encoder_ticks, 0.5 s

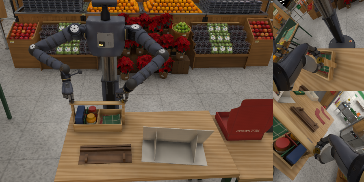R joints 44 65 -72 124 32 -55 54, 452 -224 221, -1 0 -100, 96 27 -1, 19, tips 14 30 124, 23 64 125, 5 64 124, -10 43 56, -22 42 51. L joints 77 37 -101 85 120 -74 -103, 449 143 220, 1 -1 -100, 77 63 0, 19, tips 16 -28 124, 23 -63 125, 6 -62 125, -10 -43 56, -22 -42 51. Torso joints 936. Base. Camera 1832 192 1231, -83 3 -56, 1 100 2
2547,2789,1231,3458,2411,1418,2665,19,14,30,124,23,64,125,5,64,124,-10,43,56,-22,42,51,2926,2475,898,3015,3409,1202,877,19,16,-28,124,23,-63,125,6,-62,125,-10,-43,56,-22,-42,51,936,0,0,2048

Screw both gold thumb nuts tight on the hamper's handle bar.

2487,2601,1295,3459,2240,932,3137,4,19,59,112,21,50,120,5,52,119,-10,43,55,-21,42,51,2968,2322,830,2943,3324,979,504,4,16,-51,116,22,-52,121,6,-52,121,-10,-43,56,-21,-42,51,937,0,0,2048
